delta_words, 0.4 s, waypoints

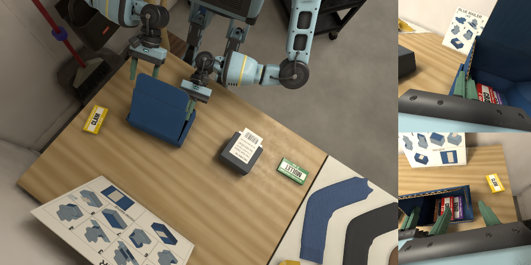R -160 800 421, -26 69 -68, -94 -2 34, 63. L -9 865 312, -33 22 -92, -94 -8 32, 2. Base. Camera 1766, 4 96 28, 100 -4 0

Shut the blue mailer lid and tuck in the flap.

R right 9 up 39 away 14 tipaway 9 ccw 14 tipleft 4 close 1 L right 0 tipaway 0 open 1 B501500500
